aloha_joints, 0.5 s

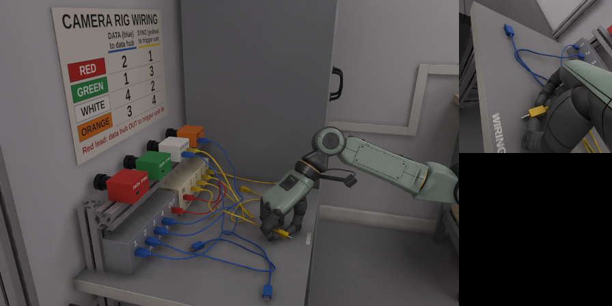R joints -21 6 104 25 -78 -45, 520 269 -1, 10 2 -100, 41 91 5, 11, tips 22 35 129, 24 76 130, 8 54 83, -13 49 75. Torso joints 631. Camera 197 963 512, 53 -77 -36, -83 -56 0
[-0.359, 0.101, 1.817, 0.436, -1.361, -0.786, 0.10, 0.022, 0.035, 0.129, 0.024, 0.076, 0.130, 0.008, 0.054, 0.083, -0.013, 0.049, 0.075, 0.631]

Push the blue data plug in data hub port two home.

[-0.362, 0.109, 1.854, 0.430, -1.395, -0.763, 0.00, 0.023, 0.045, 0.125, 0.025, 0.067, 0.127, 0.008, 0.053, 0.085, -0.013, 0.048, 0.075, 0.631]
